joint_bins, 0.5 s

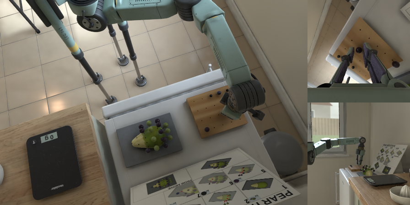R joints -51 104 90 73 84 100 -42, 803 190 913, -6 16 -98, 36 -91 -17, 25. Torso joints 619. Base. Camera 861 -132 1699, -30 14 -94, 59 81 -6

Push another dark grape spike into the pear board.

128 128 128 128 128 128 128 26 128 128 128 128
